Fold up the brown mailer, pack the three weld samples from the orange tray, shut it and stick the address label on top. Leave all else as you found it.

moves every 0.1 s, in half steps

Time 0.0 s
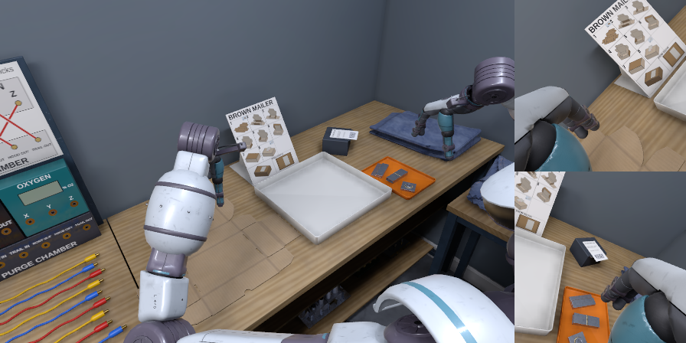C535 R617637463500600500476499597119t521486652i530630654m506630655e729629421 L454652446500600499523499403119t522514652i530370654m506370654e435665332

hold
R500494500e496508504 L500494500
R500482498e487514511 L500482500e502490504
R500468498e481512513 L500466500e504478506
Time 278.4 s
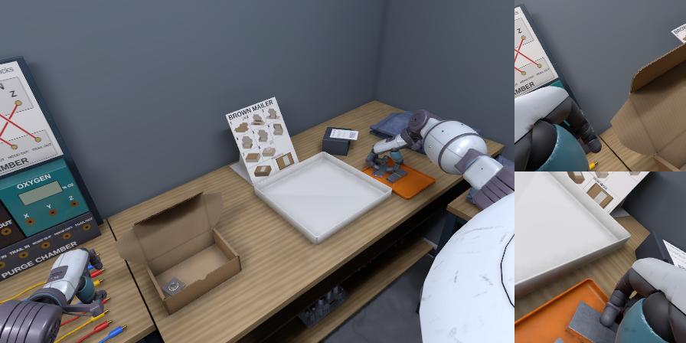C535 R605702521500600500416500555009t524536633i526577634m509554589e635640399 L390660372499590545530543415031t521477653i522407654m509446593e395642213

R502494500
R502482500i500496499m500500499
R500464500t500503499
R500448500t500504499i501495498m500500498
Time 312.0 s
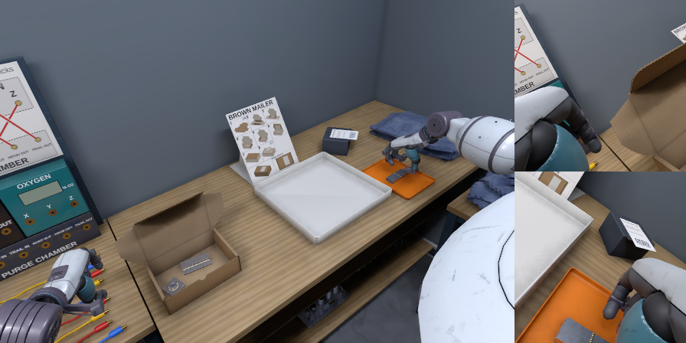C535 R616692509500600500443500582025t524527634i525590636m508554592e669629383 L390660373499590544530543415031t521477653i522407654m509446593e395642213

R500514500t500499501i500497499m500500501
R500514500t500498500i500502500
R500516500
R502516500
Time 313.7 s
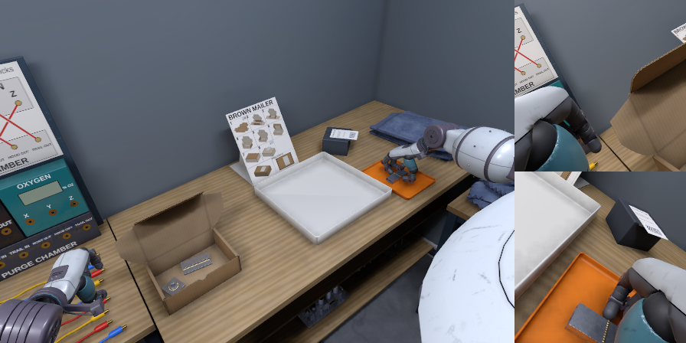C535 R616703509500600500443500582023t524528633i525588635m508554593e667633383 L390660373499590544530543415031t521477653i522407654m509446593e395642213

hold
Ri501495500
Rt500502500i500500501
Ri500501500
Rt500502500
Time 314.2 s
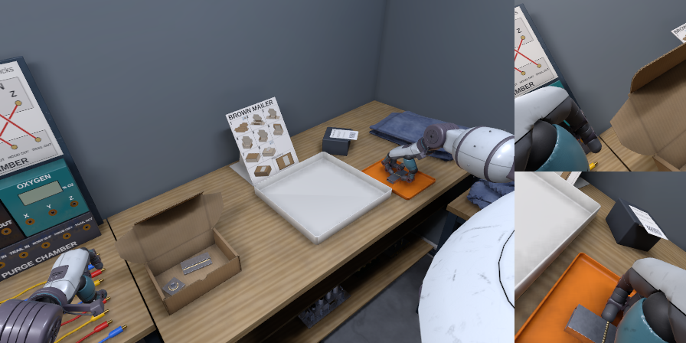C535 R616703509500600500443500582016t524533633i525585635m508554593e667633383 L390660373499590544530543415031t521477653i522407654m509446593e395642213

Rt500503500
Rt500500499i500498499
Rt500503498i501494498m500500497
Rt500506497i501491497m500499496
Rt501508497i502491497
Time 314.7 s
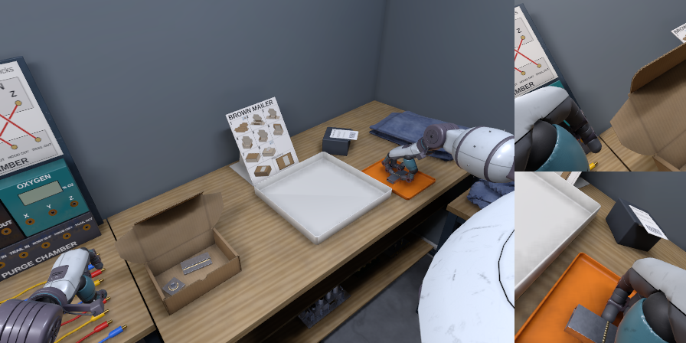C535 R616703509500600500443500582013t524534632i526582634m508554590e667633383 L390660373499590544530543415031t521477653i522407654m509446593e395642213

Rt501509498m500500496
Ri501492498m500500496
Rm500500496
Ri501491497m500500496
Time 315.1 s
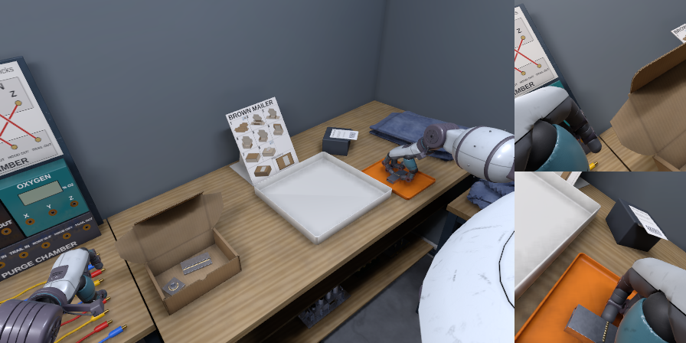C535 R616703509500600500443500582012t524535633i526582635m508554586e667632383 L390660373499590544530543415031t521477653i522407654m509446593e395642213

Rm500500496
hold
Rm500500496
hold
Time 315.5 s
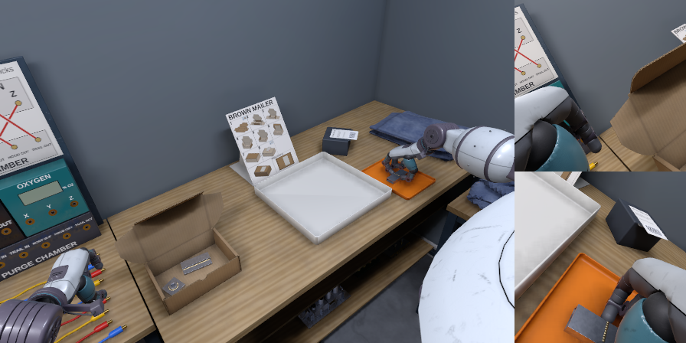C535 R616703509500600500443500582012t524535633i526582635m508554581e667632383 L390660373499590544530543415031t521477653i522407654m509446593e395642213

hold
Rm500502499
hold
R500502502
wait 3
R500498500
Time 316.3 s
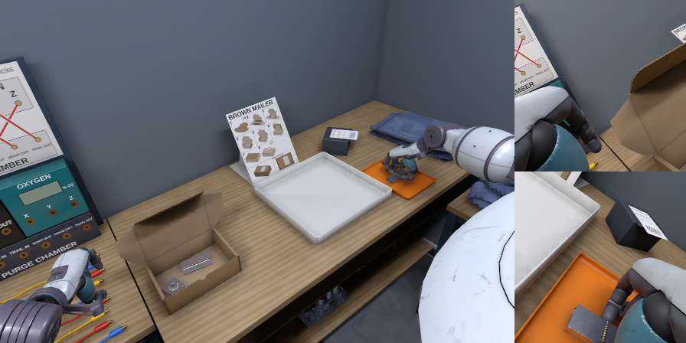C535 R616703510500600500443500582013t524535633i526582635m508556579e667633383 L390660373499590544530543415031t521477653i522407654m509446593e395642213

R500494500
R500484500
R500472500
R500458500
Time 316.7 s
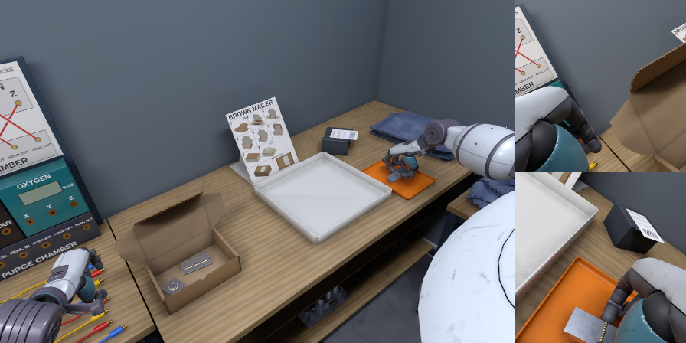C535 R616699509500600500443500582013t524535633i526582635m508556579e668631383 L390660373499590544530543415031t521477653i522407654m509446593e395642213

R500446500
R500434500
R500428502
R498430500t501510496i502491497
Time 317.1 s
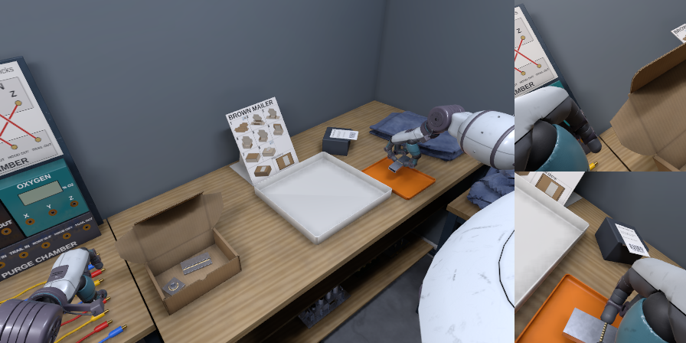C535 R616685510500600500443500582013t524535634i526581635m508556579e669627383 L390660373499590544530543415031t521477653i522407654m509446593e395642213

R500440500
R500454502
R500472500
R500488500
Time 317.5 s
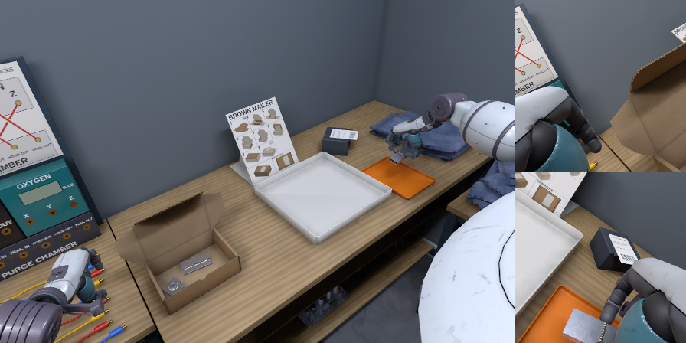C535 R616677510500600500443500582013t524535634i527581635m508556579e670625383 L390660373499590544530543415031t521477653i522407654m509446593e395642213

hold
hold
hold
R477500487500502500500
R452498475
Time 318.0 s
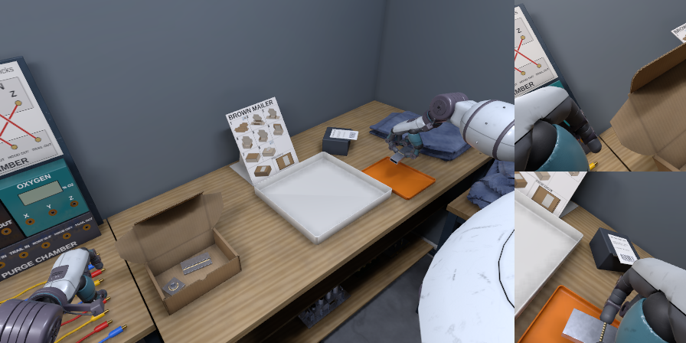C535 R616677509500600500443500582012t524535634i527581635m508556579e670625382 L390660373499590544530543415031t521477653i522407654m509446593e395642213

R428498460e513490489
R411496451e512488491
R403498445
R403498445
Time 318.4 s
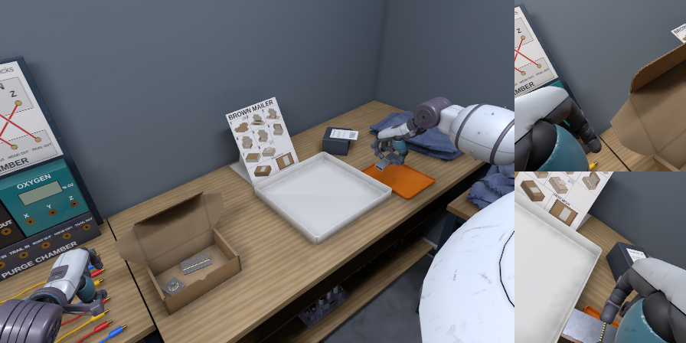C535 R598676499501600500444500583013t524535634i527581635m508556579e672623381 L390660373499590544530543415031t521477653i522407654m509446593e395642213

R403498445500502502500
R403498445
R403498445
R403500445
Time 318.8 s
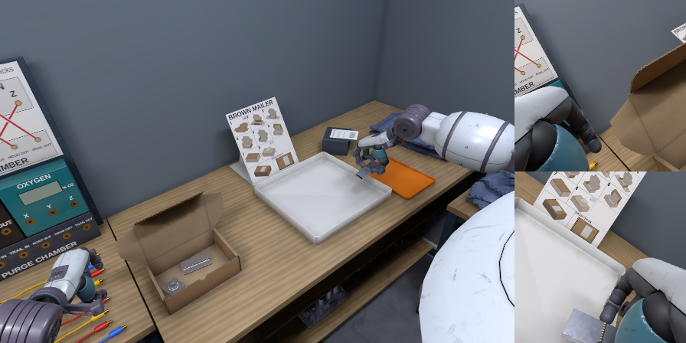C535 R580676488500600501445500584013t524535634i527581636m508556579e671625382 L390660373499590544530543415031t521477653i522407654m509446593e395642213

R401500446498500500500e475516517
R403498445e471516520
R401496446e465522522
R403498445e461526522
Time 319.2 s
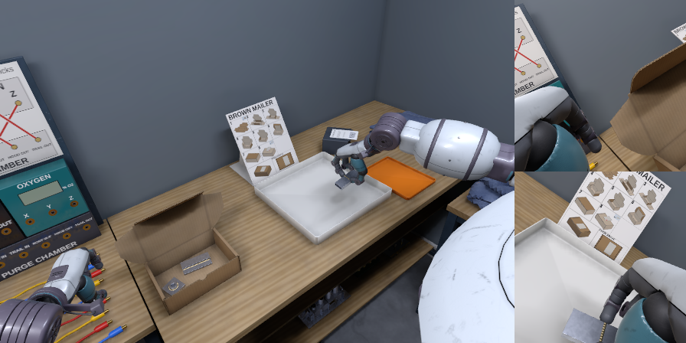C535 R557676475500600500445500584013t524535634i527581636m508556579e665629386 L390660373499590544530543415031t521477653i522407654m509446593e395642213

R401500446e455528525
R403498447500502500500
R403500445
R403498445
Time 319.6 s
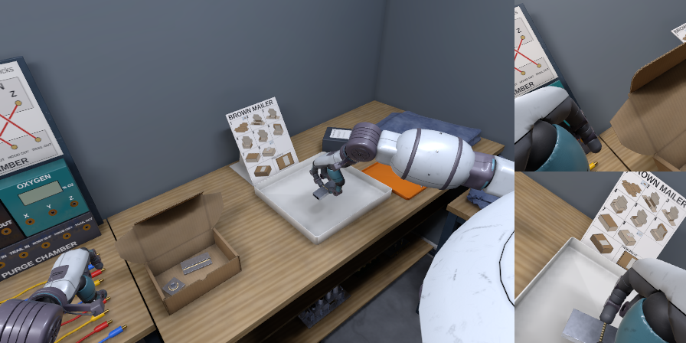C535 R537676463500600500446500584013t524535634i527581636m508556579e654635391 L390660373499590544530543415031t521477653i522407654m509446593e395642213

R403498445500500500500
R401498446e433528526
R403500445e427526526
R403498445e423526524
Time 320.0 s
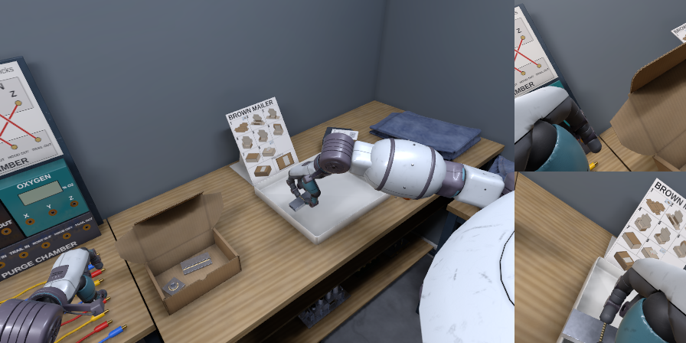C535 R519676453500600500446500584013t524535634i527581636m508556579e640642396 L390660373499590544530543415031t521477653i522407654m509446593e395642213

R403500443500502500500e419528523
R401498446e415526521
R401498444e411524519
R403498443500502500500e409522515
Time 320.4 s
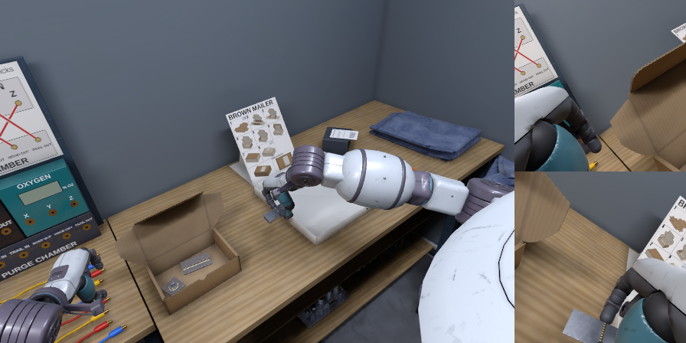C535 R496676440500600500447500585013t524535634i527581636m508556579e622647400 L390660373499590544530543415031t521477653i522407654m509446593e395642213

R405500443500504500500e406520511
R404502441502506500500t502510496e402520508
R404504441502508500500e398520504
R404504441500508500500e396518500
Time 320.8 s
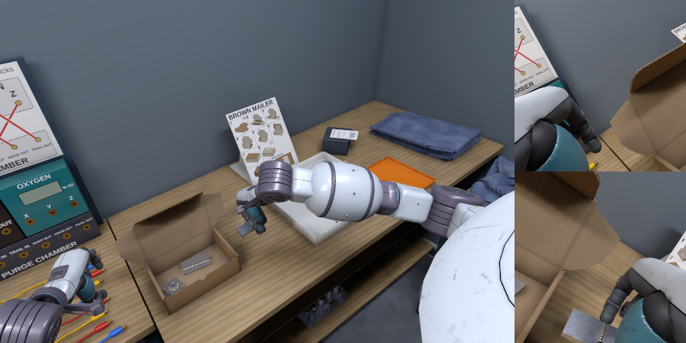C535 R476676427500600500451500587013t525535634i527581636m508556579e602652402 L390660373499590544530543415031t521477653i522407654m509446593e395642213

R404500441500508500500e396514496
R404502441500506500500e395510492
R403506445500506500500e395508488
R403514449500506500500e395508484
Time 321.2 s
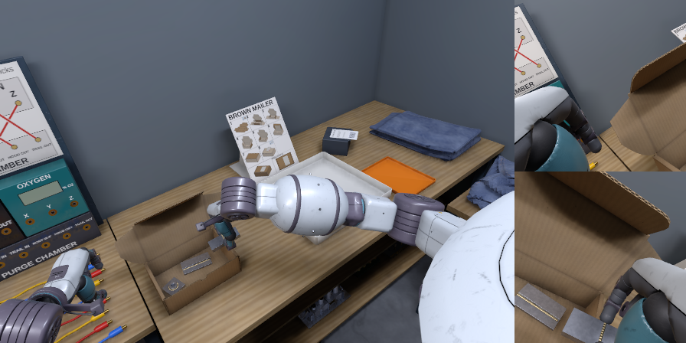C535 R456677415500600499455501589013t525535634i527581636m508556579e580654400 L390660373499590544530543415031t521477653i522407654m509446593e395642213

R408526459498504498500e403510478
R416540471498502498500e416514475
R441558487e451520477
R470578500e483530481
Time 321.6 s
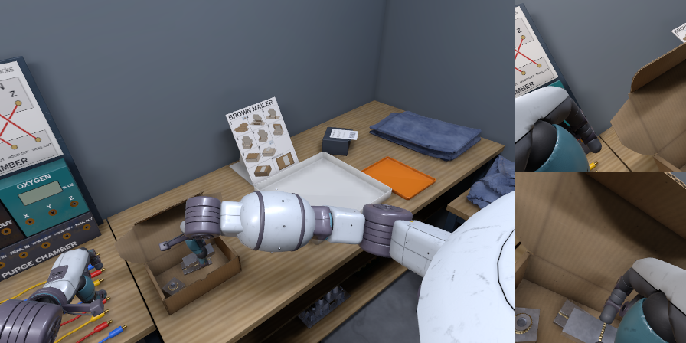C535 R439685408502600498457503590013t525535634i527581636m508556579e562657395 L389660373499590544530542415031t521477653i522407654m509446593e395642213

R492576506e503530486
R500564504500500502500e509528487
R502546502e510520491
R502534498e508514494
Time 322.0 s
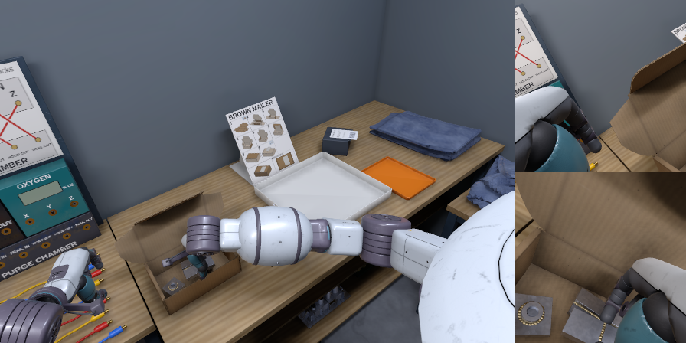C535 R437699409502600498457503590013t525535634i527581636m508556579e563662392 L390660373499590544530543415031t521477653i522407654m509446593e395642213

R502522500
R502512502
R502508502
hold
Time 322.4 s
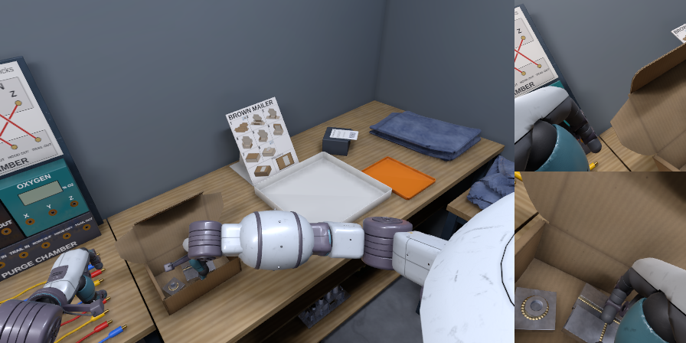C535 R437701409501600498457502590013t526535634i527581636m508556579e564663392 L390660372499590545530543415031t521477653i522407654m509446593e395642213

hold
Rt500505498i500496498
R500506502t500501500i500500501
Rt500499500i500501500
R500502502
R502492502t500498500i500502500
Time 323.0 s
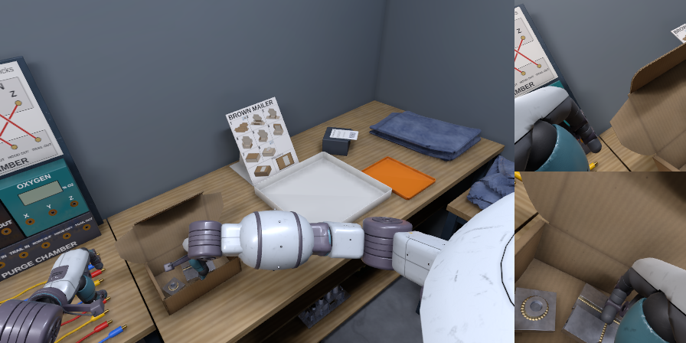C535 R437701409501600498457502590014t526534634i527581635m508556579e563663392 L390660373499590544530543415031t521477653i522407654m509446593e395642213

R502476502i500503500
R502448500t500496500i499505500m500499503
R504424498t499497500m500499507e495468516
R520412497502496502500i499502500m500500507e511462523
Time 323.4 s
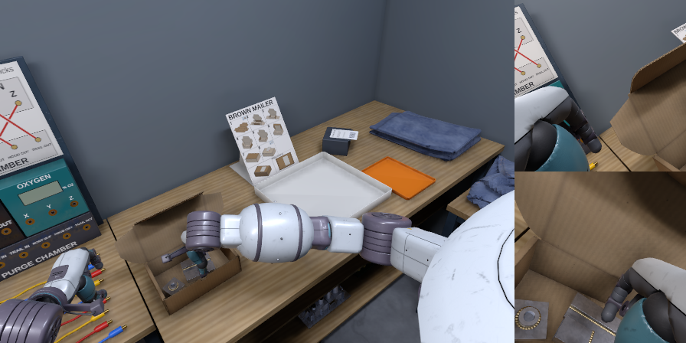C535 R438692409501600498457502590019t525531634i526586635m508555582e563660394 L390660373499590544530543415031t521477653i522407654m509446593e395642213

R538412500504490502500m500500508e538466528
R559424509506482506500m500500507e570476528
R571440516507476510500e598484526
R580452525507470514500m500500503e621488521
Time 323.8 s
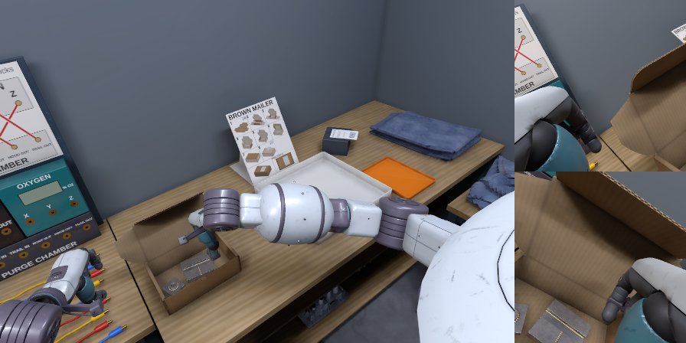C535 R447677410497600502449497586020t525530634i526586635m508555591e576654399 L389660373499590545530543415031t521477653i522407654m509446593e395642213

R578462530507468516500t500500499e627490515
R564474526505474514500e607492508
R543482518503482510500
R521490509
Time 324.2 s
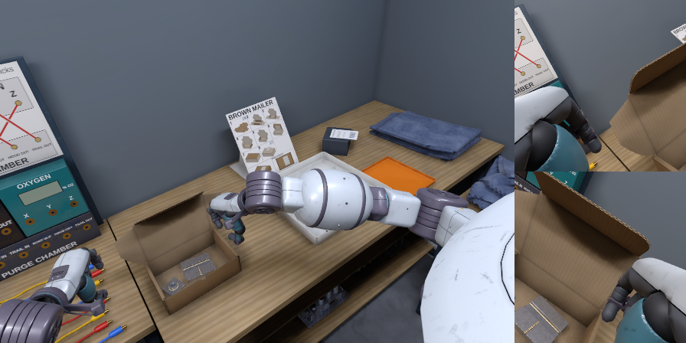C535 R461669416486599506433486573020t525530633i525586635m508555593e598652402 L390660373499590545530543415031t521477653i522407654m509446593e395642213

hold
hold
hold
hold
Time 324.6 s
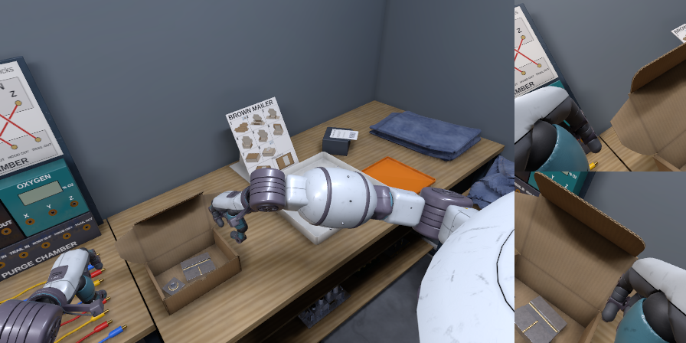C535 R462669416486599506433486573020t525530633i525586635m508555593e599652402 L389660373499590544530543415031t521477653i522407654m509446593e395642213

Rt500498504i499504506
Rt500486515i497518516
Rt501474520i496533518
Rt501466514i498532510
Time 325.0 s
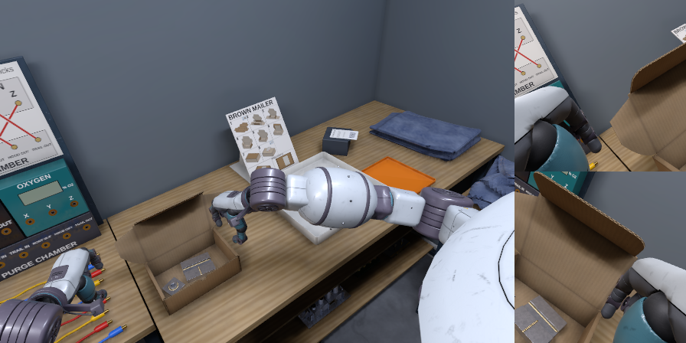C535 R462669416486599506433486573044t525516648i522607652m508555593e599652402 L390660373499590544530543415031t521477653i522407654m509446593e395642213

Rt499470504i500523500
Rt496483499
Rt496492498
Ri500501500
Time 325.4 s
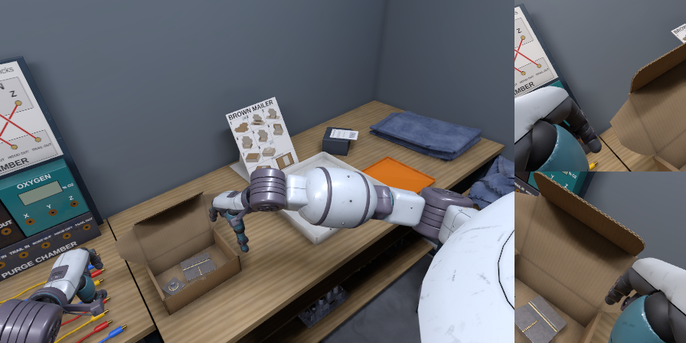C535 R462669416486599506433486573084t522487652i522629653m508555593e599652402 L390660373499590544530543415031t521477653i522407654m509446593e395642213

hold
hold
hold
hold
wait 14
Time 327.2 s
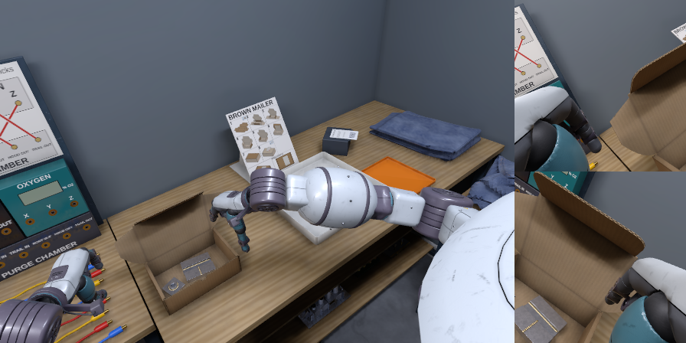C535 R462669416486599506433486573085t521486652i522630653m508555593e599652402 L390660373499590544530543415031t521477653i522407654m509446593e395642213

R509498510502498502500t501505501i500499500
R517496519502496504500t500510502i499496501
R528494528502496506500t500512502i499494502
R534492534504496508500t500512501i500491502
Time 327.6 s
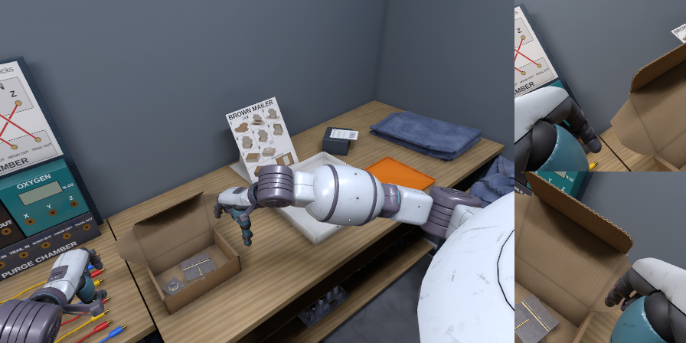C535 R465668419483598507432484571075t521495653i521626654m508555593e604652402 L390660373499590545530543415031t521477653i522407654m509446593e395642213

R538490538507494510500t500512500i500490501
R538492538507494510500t500510500i500489500
R536492538505494510500t500509499i500491499e558488493
R534490538505494510500t500509500i500491500
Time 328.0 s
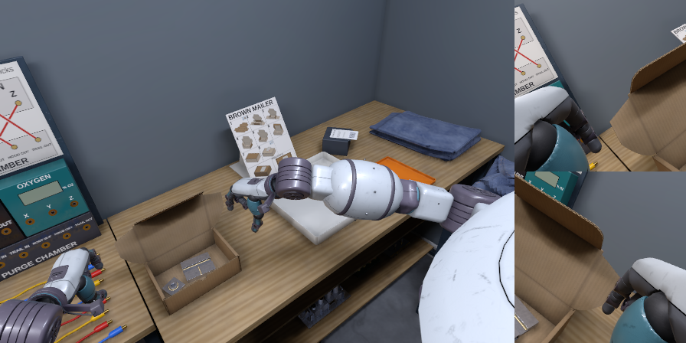C535 R473665429476596510430475567052t522510653i521610655m508555593e616651400 L390660373499590545530543415031t521477653i522407654m509446593e395642213

R524490541505494510500t500511500i500490500
R510492543504496508500t500511500i500489500 L496502504
R499488548502496508500t500509500i500489500 L482502529
R493486550503494510500t500501500i500495500 L465504556
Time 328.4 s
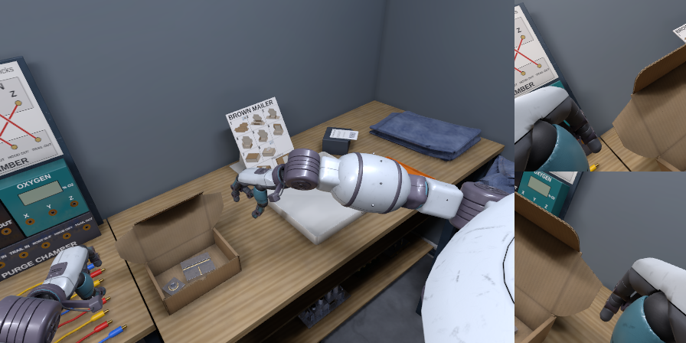C535 R475663437470595512429470564035t522521653i521599655m508555593e621649400 L388660375499589545530543415031t521477653i522407654m509446593e395643215

R491490553505494510500t500501500i500495500 L455504581498498500500
R491490551504496508500t500501500i500496500 L453500593
R487488547504496508500t501513498i502485498m500500497 L458494599
R480488543504496508500t500501500i500498500m500500501e484494507 L461490594e506502600
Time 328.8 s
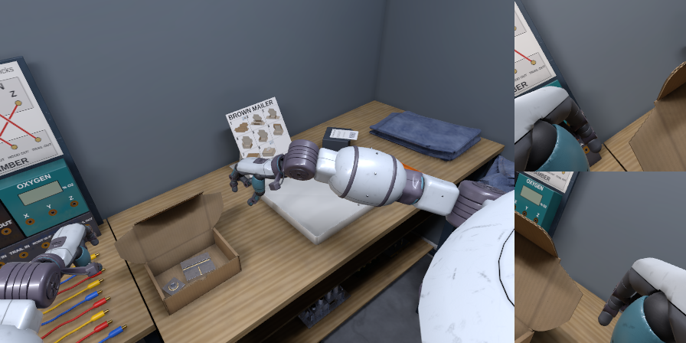C535 R472660449464592513429463560023t522527653i523587654m509555591e620649400 L378660395500590543531541414031t521477653i522407654m509446593e395647235

R472490538502498506500t500499500m500500501e474496509 L470490576e505498580
R464492532502500504500e464500508 L481494553e505498556
R460494530502500504500e458502506 L490498527
R460490530504500504500e458500506 L496498508
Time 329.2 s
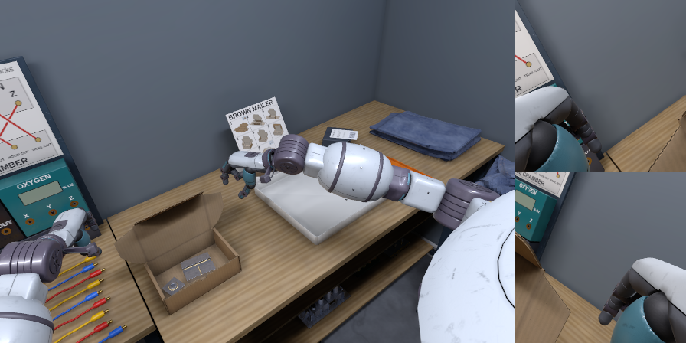C535 R465659455461591514429461559029t522524653i522592655m509555593e613648402 L374659405499590543531542414031t521477653i522407654m509446593e396646248

R462492530504502504500e458500506 L500500500
R462494528
R469494526502500502500
R479496517502500502500
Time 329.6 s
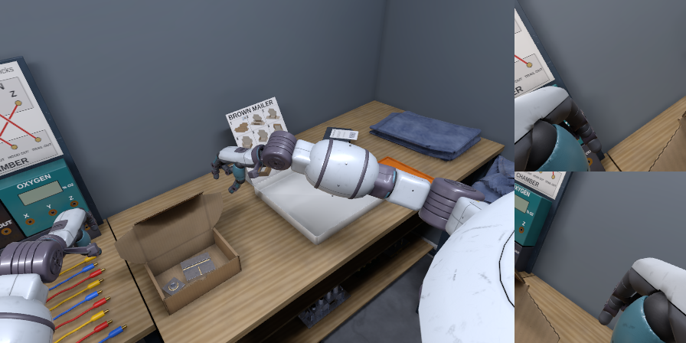C535 R456657461460590515430459558029t522524653i522592655m509555593e604647403 L374659405499590544531542415031t521477653i522407654m509446593e396646248

R491498511
hold
hold
hold
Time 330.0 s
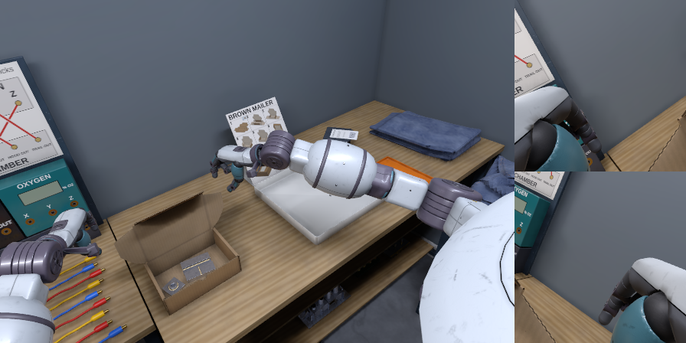C535 R456657462459590516431458558029t522524653i522592655m509555593e603647403 L374659405499590544531542415031t521477653i522407654m509446593e396646248

R490500493 L508500508
R479498485 L519498513
R471498478 L529496516
R472496474 L533496514
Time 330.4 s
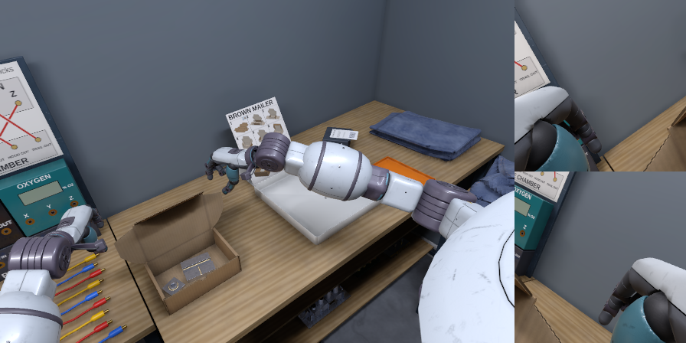C535 R451656459459590516431458559029t522524653i522592655m509555593e600648403 L378658408499590544531542415031t521477653i522407654m509446593e396647250

R478498471 L533498510
R486498473 L530500502
R497498476 L524500495
R503498476 L522498491
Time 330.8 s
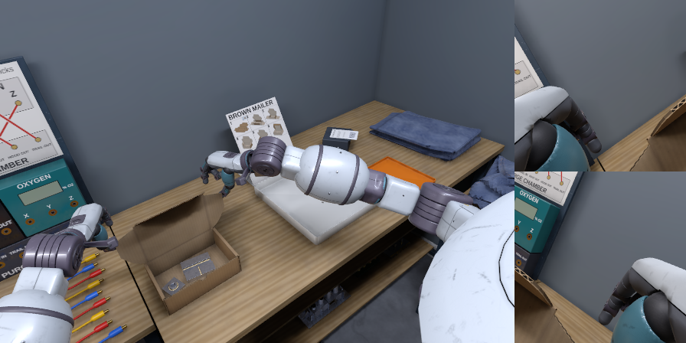C535 R449656453459590516431458558030t520523653i522592655m509555593e598650403 L384658408498590544531542415031t521477653i522407654m509446593e397648251

R505500474 L521498485
R507500474 L521500481
R508500469t504500501e516502499 L523502481502502498500
R506502468498498502500t505500501 L525502481t504499500
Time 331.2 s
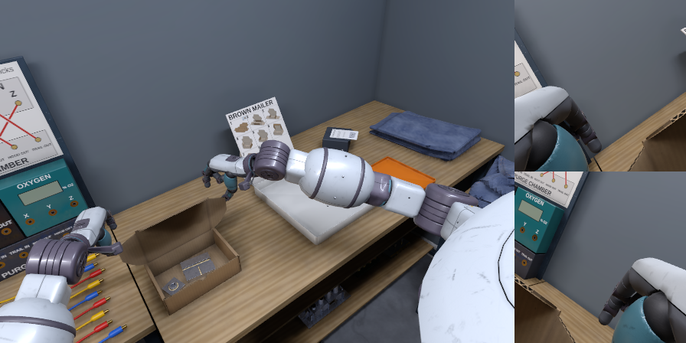C535 R452656448459590516430458558032t517521653i522592655m509555593e601651402 L388659404499590544530543415031t518478653i522407654m509446593e397649247

R504502466498494502500t507501501 L527504482500504498500
R504504466498492502500 L531502484500508496500t506499500
R500506462496490500500t509503500 L533504486500510496500t507498501e495492484
R496506462492488500500t508503500 L535506490498514494500t507498501
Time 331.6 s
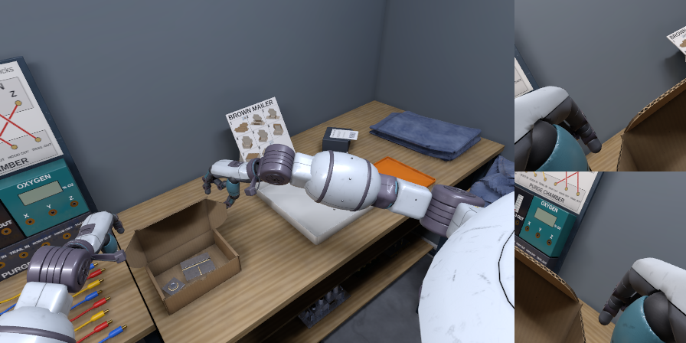C535 R453657442458590513427458554031t520521654i522592655m509555593e605651402 L393659401503590544526542413032t519478653i522407654m509446593e396649243

R488506465490482499500t506503500 L536506496496518492500t506498501
R484506469488478499500 L534508502493522490500t505498500
R482506471488474497500t503502500 L532506506491526488500
R482506471486474497500 L534506506491528488500
